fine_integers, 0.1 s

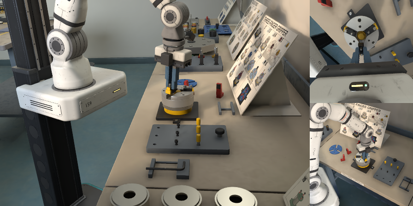R 456 68 113, -9 0 -100, 99 -5 -9, 11. Base. Camera 981 -771 468, -53 75 -39, 83 56 -5
45625,6801,11346,-22280,-21214,969,1134,0,0,0

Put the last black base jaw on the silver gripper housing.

45635,6804,11125,-22189,-21312,975,34,3,1,-1
